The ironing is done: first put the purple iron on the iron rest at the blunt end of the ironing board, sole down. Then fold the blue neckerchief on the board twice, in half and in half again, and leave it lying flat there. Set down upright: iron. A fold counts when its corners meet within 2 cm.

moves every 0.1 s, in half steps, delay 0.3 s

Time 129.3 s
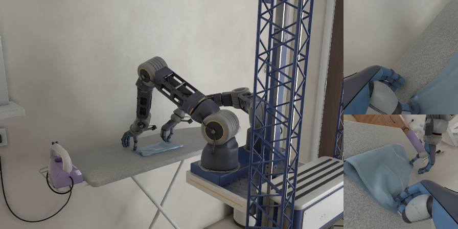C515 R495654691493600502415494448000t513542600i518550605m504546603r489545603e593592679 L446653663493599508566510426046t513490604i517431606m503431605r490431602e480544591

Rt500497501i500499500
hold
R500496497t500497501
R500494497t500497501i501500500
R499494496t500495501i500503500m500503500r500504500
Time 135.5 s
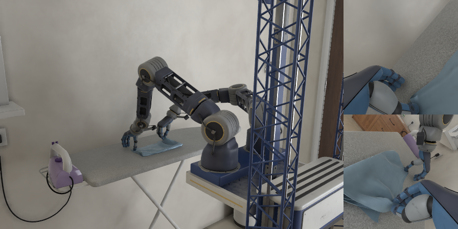C515 R489647687493600501415494447000t513537603i518547605m504545604r489542603e589587679 L446653663493599508566510426046t513490605i517431606m503431605r490431602e481544591

R505516503
R503512500
R502508499
hold
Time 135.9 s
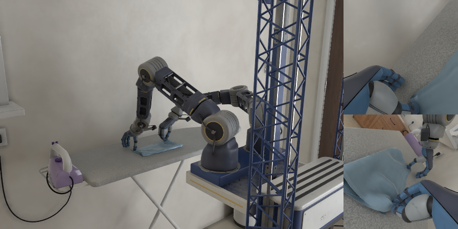C515 R491651689492600501415494447000t513537603i518547605m504545604r489542603e591589679 L446653663493599507566510426046t513490605i517431606m503431605r490431602e481544591

Rt501504498i499495498r500501500
R500498497t500498500i499500499m500504501r500506500 Lt501503500
R499498496t500490501i500505500m500509501r500511500
R498496494t500488502i500507501m500510502r500511500
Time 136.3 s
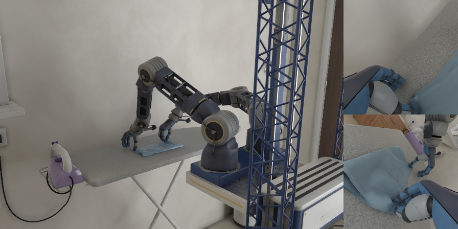C515 R492652689493600501415494447000t513537603i518547605m504545603r489542603e591590679 L446653663493599508566510426046t512490605i517431606m503431605r490431602e481544591

Rt500488501i500507501m500507501r500508500
R497496497t500494500
R499492498t500496500i500503500m500502500r500503500
R500488497m500502500
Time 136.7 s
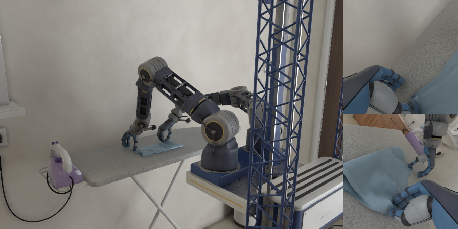C515 R491652688493600501415494447016t513526604i518554606m504554605r489554602e590590679 L446653663493599508566510426046t513490605i517431606m503431605r490431602e481544591

R502482499t500497501i500503500m500503500r500503500
R503478500t500498500i500502500
R506474500t500497500i500503500m500503500r500503500
R508472504t500498500
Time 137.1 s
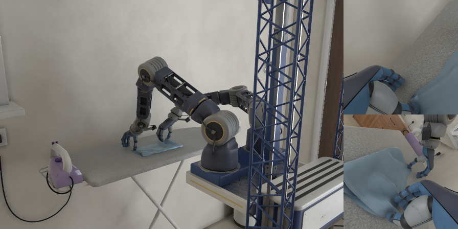C515 R491651688493600501415494447022t513522604i518556606m503556605r489557603e590589679 L446653663493599508566510426046t513490604i517431606m503431605r490431602e481544591

R510472505e508496501
R511476507
R510486505
R504492502
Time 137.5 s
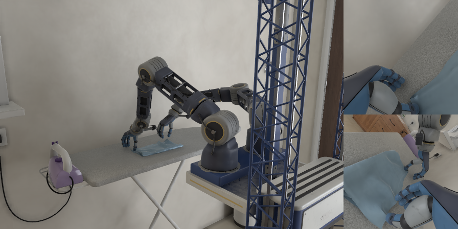C515 R492644689492600501415494447028t513519605i518560606m503560605r489560603e592586679 L446653663493599507566510426046t513490604i517431606m503431605r490431602e481544591

R502496499 Lt500502500
hold
hold
R506504492499500498500t500501500i500499500m500499500r500499500
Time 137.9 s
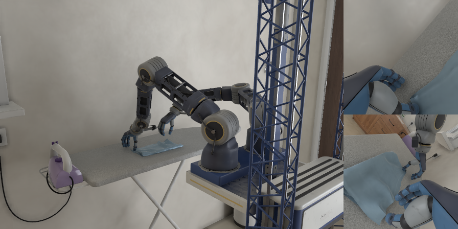C515 R493643690493600501415494447028t513519605i518560606m503560605r489560603e593585679 L446653663493599508566510426046t513490604i517431606m503431605r490431602e480544591

R513512484495502497500
R514520483493502495500
R513526484493502495500
R509530489492502496500
R506530492492502496500
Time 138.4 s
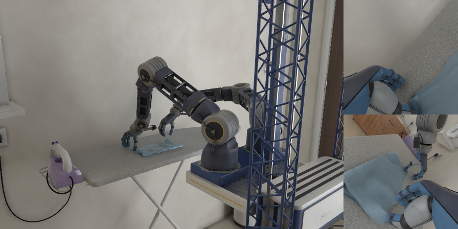C515 R495645688494600499415495448027t513520605i518559606m503559605r489559603e594586679 L446653663493599508566510426046t513490604i517431606m503431605r490431602e480544591

R503524495
R502516499499502498500
R502510499
R500504497t500501500i500499500m500499500r500496500
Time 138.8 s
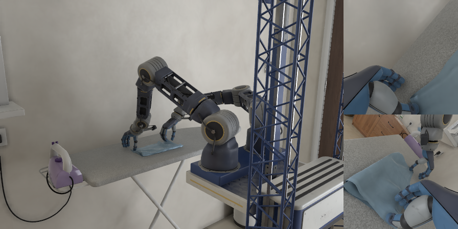C515 R497652686497600493414494449027t513520605i518559606m503559605r489559603e594590679 L446653663493599508566510426046t513490604i517431606m503431605r490431602e480544591

R500502497t500505499i500497499r500494500
R497502497t501510498i500494499m500498500
R496500495503500500500t501512497i500493498m500497499
R498500494504500502500t501509498i500495499r500498500
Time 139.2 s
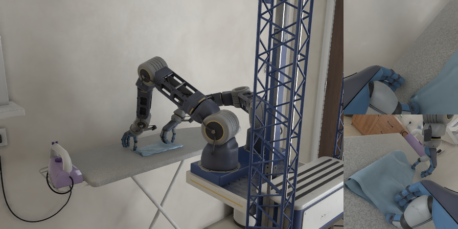C515 R497653686497600493414494450026t512520605i518559606m504559605r489558603e594590679 L446653663493599508566510426046t513490604i517431606m503431605r490431602e480544591

R499498496508500504500t500506499i500496500m500498500r500498500
R499496496511500507500i500498500
R498496494510500505500t500503499i500497499m500498500r500498500 Lt501502500
R498494494507500505500t500503499i500497499m500497500r500497500
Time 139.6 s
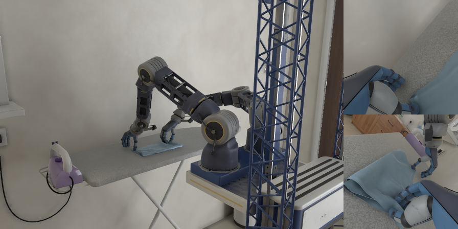C515 R496654685496600495414495450010t514531602i518552604m504555604r489553603e594589679 L446653663493599508566510426046t512490604i517431606m503431605r490431602e480544591

hold
R499496498
Rt500502500i500498500m500499500r500499500
Rr500499500
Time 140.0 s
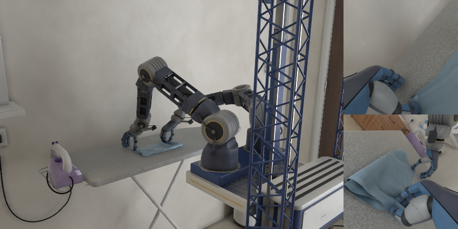C515 R495653685493600502414494450004t513534602i518549604m504552604r489550603e595588679 L446653663493599508566510426046t513490604i517431606m503431605r490431602e480544591

R500496494t500503500m500499500
R501494492i500497500m500498500r500498500
R499496490t500504499
R499498490m500498500
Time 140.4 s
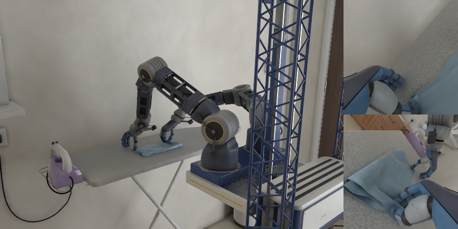C515 R495653685493600502414494450003t513534602i518548604m504551604r489548603e595588679 L446653663493599508566510426046t513490604i517431606m503431605r490431602e480544591

Rt500500499i500499499m500501500r500501500
R499498496t500494501i500504500m500503500r500505500
Rt500490502i500507501m500505501r500508500
R497498497t500489502i500507501m500505501r500508500
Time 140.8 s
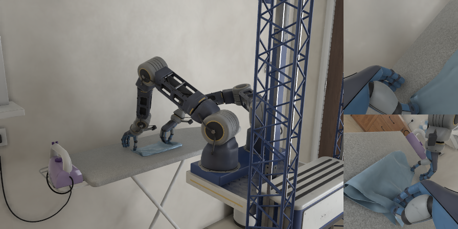C515 R494652683493600502414494450001t513535602i518548605m504550604r489547603e595587679 L446653663493599508566510426046t513490604i517431606m503431605r490431602e480544591

R497496497t500493501
R499494496t500496500i500503500m500503500r500503500
R500490497t500498500
R502486499t500497500i500503500m500502500r500502500
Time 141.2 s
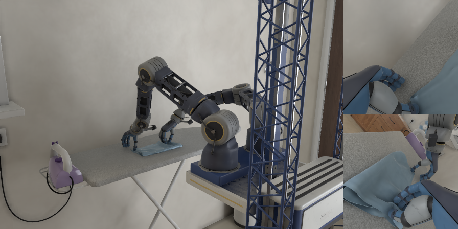C515 R494652683493600502414494450015t513526604i518554605m504554605r489554603e595587679 L446653663493599508566510426046t513490604i517431606m503431605r490431602e480544591

R502480499
R503476500t500497500i500503500m500503500r500503500e503496500
R504472507m500502500
R506470516 Lt500502501
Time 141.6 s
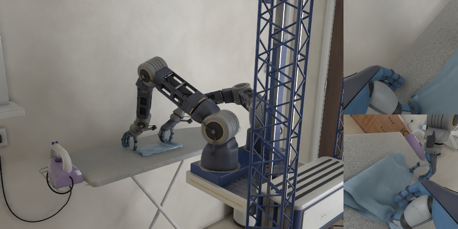C515 R494651682493600502414494450022t513522604i518557605m504557605r489557603e594586679 L446653663493599508566510426046t513490604i517431606m503431605r490431602e480544591

R504472523
R502478524
R500488513
hold
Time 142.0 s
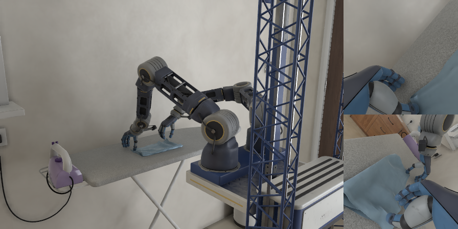C515 R494645684493600502414494450028t513520604i518560605m504559605r489560603e595584679 L446653663493599508566510426046t513490604i517431606m503431605r490431602e480544591

R502498499 Lt501502500
hold
Rt500504500i500496500m500496500r500496500
R497498500503496503500i500498500m500499500
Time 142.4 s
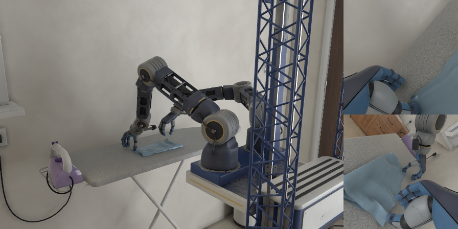C515 R494642688493600502414494450028t513519604i518560605m504559605r489560603e595583679 L446653663493599507566510426046t513490605i517431606m503431605r490431602e480544591

R493498498502490506500i500497500m500497500
R490498498503486510500t500503500 Lt501502499
R487496500505482512500t500499500i499500500m499500500
R484496500504478515500t500503500i500498500m500499500
R482498500506474516500t500499500i500499500
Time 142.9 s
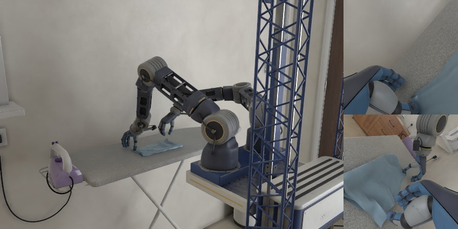C515 R493642688488599503418492444021t513523604i518557605m504556605r489556603e594586679 L446653663493599507566510426046t513490605i517431606m503431605r490431602e480544591

R480498498507472520500
R477498498507470520500
R477500498507470520500
R476500497507470520500 Lt500502501
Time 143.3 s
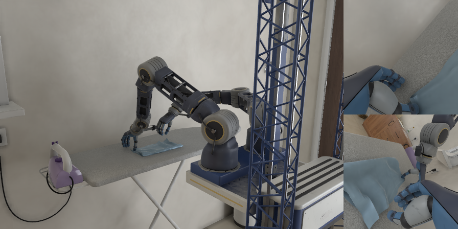C515 R489642688477597503429486431019t513524604i518555605m503556605r489556603e592591679 L446653663493599508566510426046t513490604i517431606m503431605r490431602e480544591

R477500498507470520500
R477502498508470519500
R479504497508470519500
R479502497507470520500e456528488
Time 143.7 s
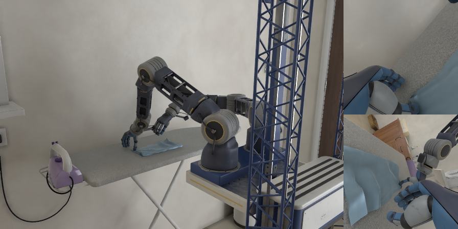C515 R483642688462592501450480416020t513523604i518555605m504555605r489556603e586598678 L446653663493599508566510426046t513490604i517431606m503431605r490431602e480544591

R479502497507470520500
R478506495507470520500
R476504497507470520500
R478506495508470519500
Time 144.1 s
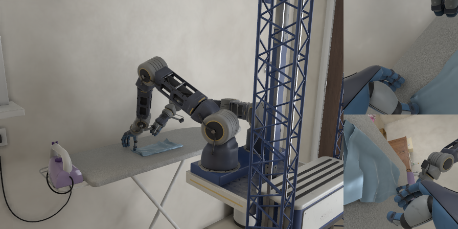C515 R477643688447585494477479405020t513523604i518555605m504555605r489556603e575605675 L446653663493599508566510426046t512490605i517431606m503431605r490431602e480544591

R482506494507474518500
R485506494504476515500
R486504496505480512500
R489502496505484512500
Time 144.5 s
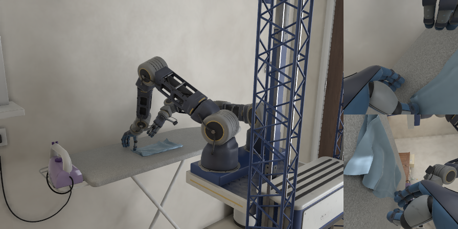C515 R472644687437576486502483402020t513523604i518555605m504555605r489556603e563606671 L446653663493599508566510426046t512490605i517431606m503431605r490431602e480544591

R493502498504488507500
R495500497502492506500
Lt501503500
hold
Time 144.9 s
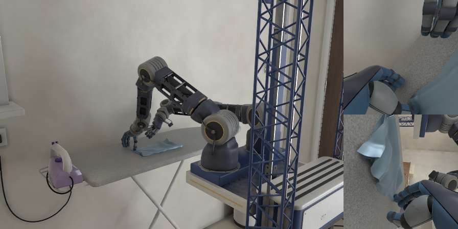C515 R469646686433571479516486402020t513523604i518555605m504555605r489556603e550605665 L446653663493599508566510426046t512490605i517431606m503431605r490431602e480544591

hold
R504500486501492502500
R506502474502482506500
R509504464502474512500
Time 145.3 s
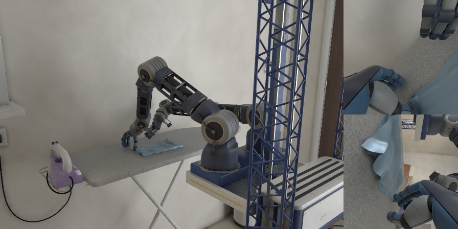C515 R468645686432570478517487402020t513523604i518555605m504555605r489556603e548605663 L446653663493599508566510426046t513490605i517431606m503431605r490431602e480544591

R511504460500470513500
R511506457500470513500
R509506458503470513500
R510504465503476510500
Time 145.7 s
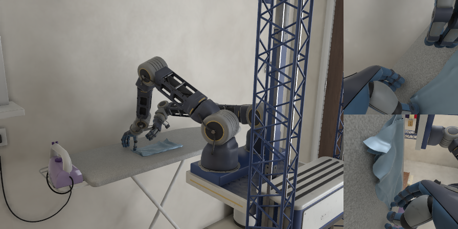C515 R470646679433566467536490407020t513523604i518555605m504555605r489556603e547606662 L446653663493599508566510426046t513490605i517431606m503431605r490431602e480544591

R506500474501482507500
R504500486
hold
R503498497500500500500
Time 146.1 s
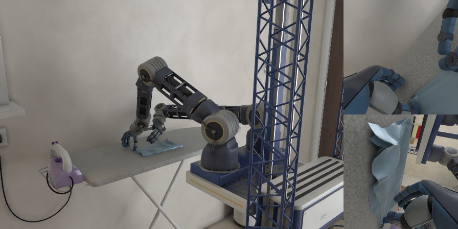C515 R471648672434562457551494414020t513523604i518555605m504555605r489556603e548607663 L446653663493599508566510426046t513490605i517431606m503431605r490431602e480544591

hold
hold
R503496503499504498500t500494500i500507500m500507500r500506500
R502494509496510495500t500490500i500510500m500510500r500510500
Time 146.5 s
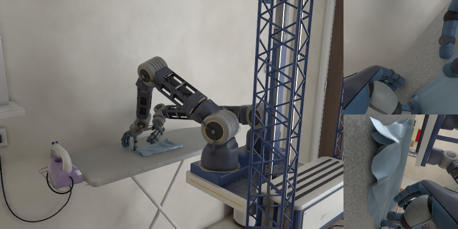C515 R471648671435561455554495416020t513523604i518555605m504555605r489556603e548608662 L446653663493599508566510426046t513490605i517431606m503431605r490431602e480544591

R503492513494514492500m500509500
R504492515489518491500
R507490518488522489500
R510488521487524488500
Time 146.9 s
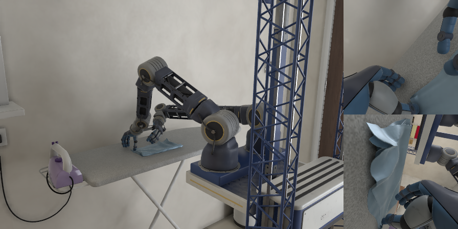C515 R471647673434562457548490413037t513515604i518564605m504564605r489565603e548608663 L446653663493599508566510426046t513490605i517431606m503431605r490431602e480544591

R511488525486528486500 L503496497
R512488524484530484500 L503490497
R515488524484530484500e544516521 L504482499t500502499
R515488524484530484500 L506476500t499499500
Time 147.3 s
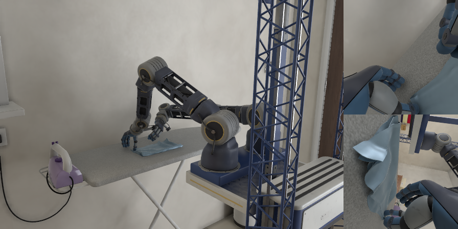C515 R472645677433564462533479408040t513513604i518565605m503566605r489566603e552608665 L446653663493599507566510426046t513490605i517431606m503431605r490431602e480544591

R517488523484530484500 L507474502t499498500
R519490523484530484500 L511472504500502500500t500495500i500504500m500504500r500503500
R521490522484528484500 L515470506500514500500t501485498i500508499m500504499
R522490520484528484500 L518472509498528501500t500496500i500504500m500504500r500504500
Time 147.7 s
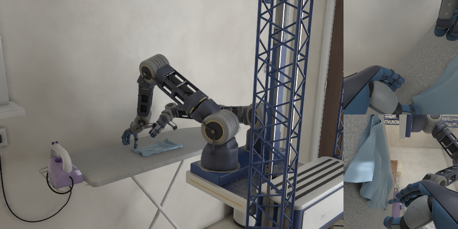C515 R475643683433568470507465406040t513513604i518565605m503566605r489566603e562611669 L447649663493599508566510426048t513492604i517431606m503431605r490431602e482542591

R521490519484530484500 L523472512498536501500t500497500i500504500m500505500r500505500
R522492520484530484500 L530474514499538498500t500488498i500508499m500505499r500507500
R524492519484530484500 L531476515499538498500t500497500i500504500m500504500r500504500
R525492518486530483500 L534480518500540500500t500498500i500504500m500504500r500505500
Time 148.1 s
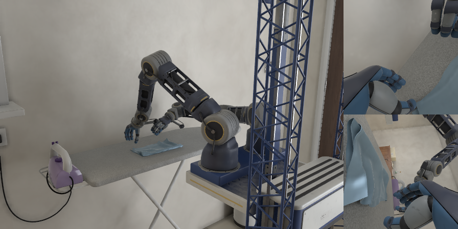C515 R480642689436573476482455413040t513513604i518565605m503566605r489566603e573613673 L451643665494599508555510417034t513483604i517437605m503435605r490435602e484538589

R525492518487530485500e550506507 L537482519500540500500m500504501
R524492516486530486500e551504504 L537486519499540498500t501490498i500506499m500502500
R526494515484530484500 L535488520499540498500t503473490i500515495m500507497
R527494514484528484500 L538490520500542500500t500495499i500503499m500503499
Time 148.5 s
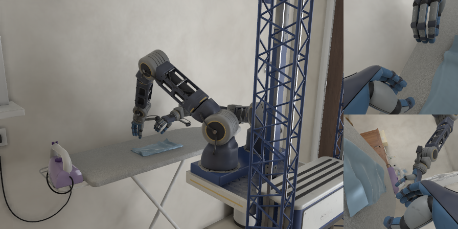C515 R485641693441578481457449425040t513513604i518565605m503566605r489566603e586613676 L458639669496600508528509404024t513478604i517443605m503441605r490441602e482537584

R527494514484528484500 L538492520498542501500t499510503i500494502m500499501
R527496514484530484500 L538494520497540500500t498516505
R527496514484530484500 L539494522499540498500e494522518
R529496512484530484500 L539496522500540500500
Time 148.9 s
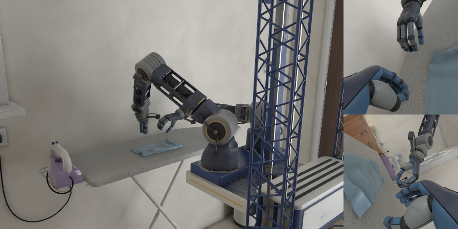C515 R491640697446583485436448444040t513513604i518565605m503566605r489566603e597612677 L466637674499600508497508400004t514465600i517451603m503446604r490443602e479540583

R529496512486530483500 L536498522500540500500
R529498512486530483500 L536500522499540498500
R529498510484528484500 L538502520499540498500
R531498508486528486500 L538504520498540501500
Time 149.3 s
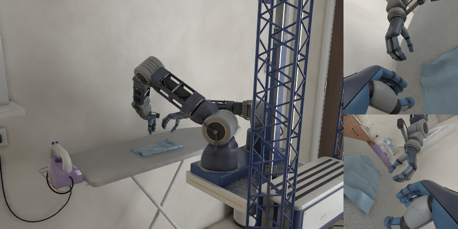C515 R497639700453587486419451467040t513513604i518565605m503566605r489566603e607607677 L474636679501600507467507406022t512478604i517444606m503443605r490443602e477544586

R531498508486530486500 L538506523498540501500
R529500510484530484500 L536510522500538500500
R528500508484528484500 L533512517500528500500
R528500508487526485500e512450495 L530514517500516500500
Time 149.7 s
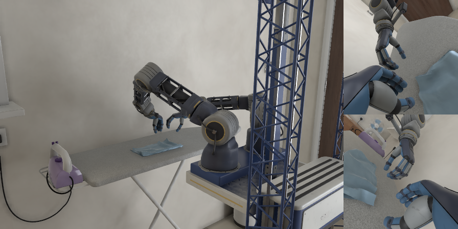C515 R503640703461591485409459492040t513513604i518565605m503566605r489566603e615597677 L482637684503600505439505421022t512478604i517444606m503443605r490443602e477551592

R525502505488524486500 L526516515500508500500
R521502503490520488500 L522518510
R517500501492518491500 L518520509
R516500500492514494500 L514520507
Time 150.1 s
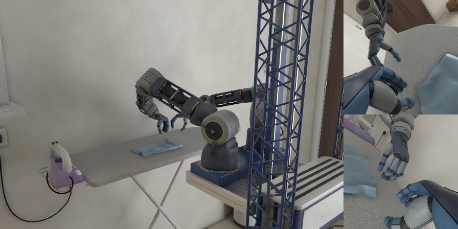C515 R510641705469593482406472518040t513513604i518565605m503566605r489566603e620583676 L490641688504600504425505434022t512478604i517444606m503443605r490443602e478558600

R513500500493510495500 L510518502
R508498501496508495500 L507518502
R504498499 L504516502
L503512500
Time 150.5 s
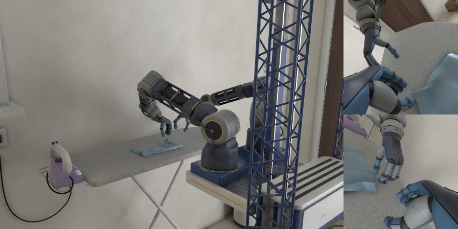C515 R514641706471594480407478530040t513513604i518565605m503566605r489566603e620577675 L493645690504600503425505434022t512478604i517444606m503443605r490443602e479561602

L502510499
L502508499
hold
hold
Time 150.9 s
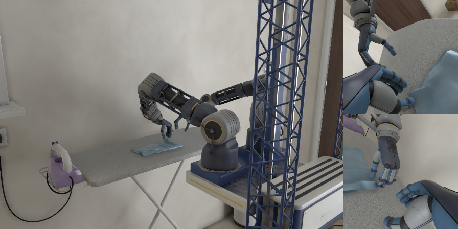C515 R514641706472594479407480532040t513513604i518565605m503566605r489566603e620574675 L493649691504600504425505434022t512478604i517444606m503443605r490443602e479564604

L500498497
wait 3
L500500500
L498502501t500495500i500506500m500505500r500505500
hold
Li500506500m500505500r500505500
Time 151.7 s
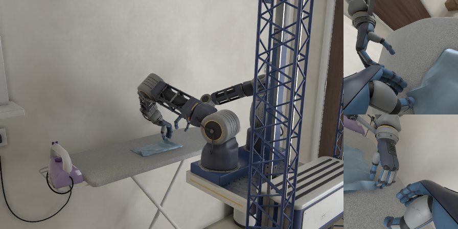C515 R514641706472594479407480532040t513513604i518565605m503566605r489566603e620574675 L493649691504600504425505434022t512478604i517444606m503443605r490443602e479564604

Lt500496500i500506500m500505500r500505500
Li500506500m500505500r500505500
Lt500496500i500507500m500505500r500505500
Lt500496500i500506499m500505500r500505500
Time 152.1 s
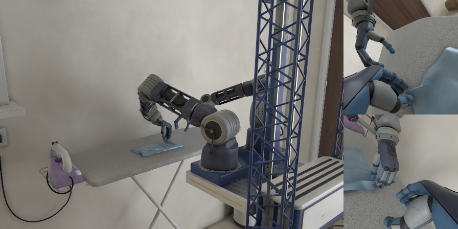C515 R514641706472594479407480532040t513513604i518565605m503566605r489566603e620574675 L493650691504600504425505434011t513473604i517450606m503449605r490448602e479565604

Lt500496500i500507498m500505500r500505500
Lt500496500m500506499r500506500
Lt500495500m500506500r500506500
Lt500494500m500505500r500505500
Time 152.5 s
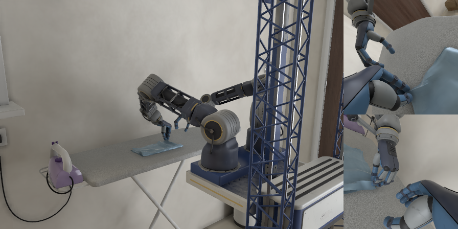C515 R514641706472594479407480532040t513513604i518565605m503566605r489566603e620574675 L493650691504600504425505434000t513469604i517457606m503455606r490454602e479565604

Lt501493500
Lt501491499
Lt501492497i499503499m501502499
Lt502486496i499507498m501504498
